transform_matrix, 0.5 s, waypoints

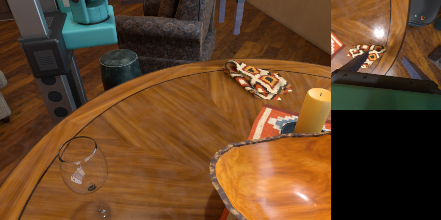R 585 -382 198, 0 0 -100, -4 100 0, 128. Camera 171 -1328 580, 12 78 -62, 98 -19 -5
matrix: -0.999 -0.039 -0.001 0.585 -0.039 0.999 0.000 -0.382 0.001 0.000 -1.000 0.198; gripper: 0.128

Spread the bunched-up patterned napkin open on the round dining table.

matrix: -0.949 -0.316 -0.002 0.644 -0.316 0.949 -0.004 -0.470 0.004 -0.003 -1.000 0.143; gripper: 0.069
